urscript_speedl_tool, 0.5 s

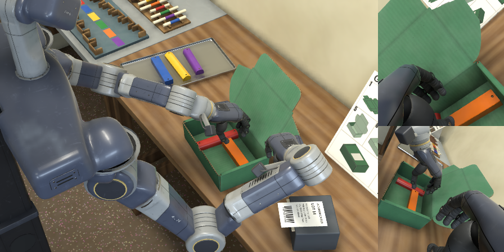R 179 1076 944, -5 97 25, -19 -26 95, 39, tips 15 20 124, 21 74 125, 4 74 126, -13 75 122, -27 77 110. L 92 1163 1126, 17 98 8, -90 19 -40, 36, tips 15 -22 124, 21 -72 125, 4 -73 125, -13 -73 121, -28 -76 109. Base. Camera 1259, -2 70 71, 100 3 0

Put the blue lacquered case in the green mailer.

speedl(in_tool([0.000, 0.001, 0.000, 0.00, 0.00, 0.00]), a=5) # right
rq_move(150) # right
set_thumb([0.000, 0.000, 0.000]) # right
set_index([0.000, 0.000, 0.000]) # right
set_middle([0.000, 0.000, 0.000]) # right
set_ring([0.000, 0.000, 0.000]) # right
set_little([0.000, 0.000, 0.000]) # right
speedl(in_tool([-0.213, 0.036, -0.026, -0.03, 0.00, 0.00]), a=5) # left
rq_move(144) # left
set_thumb([0.000, 0.004, 0.001]) # left
set_index([0.000, -0.005, 0.000]) # left
set_middle([0.000, -0.005, 0.000]) # left
set_ring([0.000, -0.004, 0.000]) # left
set_little([0.000, -0.004, 0.000]) # left
set_base([0.000, 0.000, 0.000])
